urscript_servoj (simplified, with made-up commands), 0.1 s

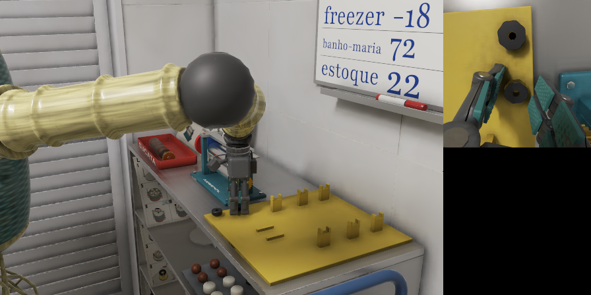R joints 108 50 58 112 95 70 -96, 685 -238 30, 0 0 -100, 45 90 0, 44. Torso joints 695. Base. Camera 88 -1170 546, 48 82 -30, 86 -51 -2
servoj([1.8925, 0.8708, 1.0129, 1.9555, 1.6555, 1.2151, -1.6690])
rq_move(155)
set_torso([0.695])
set_base([0.000, 0.000, 0.0000])

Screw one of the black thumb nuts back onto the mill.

servoj([1.8932, 0.8717, 1.0133, 1.9549, 1.6570, 1.2160, -1.6709])
rq_move(224)
